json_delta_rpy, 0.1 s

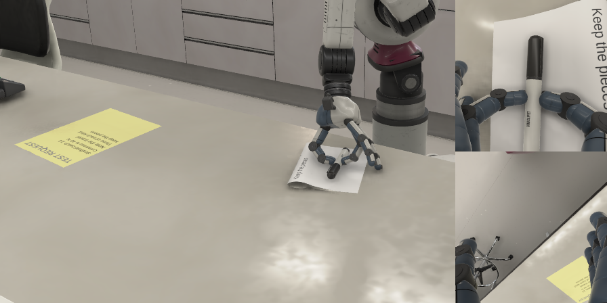R 459 29 285, 0 0 -100, 0 100 0, 126, tips 0 -75 145, 23 74 147, 0 74 147, -23 74 147. L 361 577 10, 12 58 -80, 85 -47 -22, 11, tips 0 18 129, 23 -78 145, 0 -11 131, -23 -78 145. Camera 731 2010 732, -8 -90 -42, -99 12 -6

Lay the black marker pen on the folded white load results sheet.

{"left": {"grip": 0.10, "thumb": {"thumb_x": 0.0, "thumb_y": 6.0, "thumb_z": 1.0}, "index": {"index_x": 0.0, "index_y": -10.0, "index_z": -5.0}, "middle": {"middle_x": 0.0, "middle_y": -9.0, "middle_z": 2.0}, "ring": {"ring_x": 0.0, "ring_y": -10.0, "ring_z": -6.0}}}
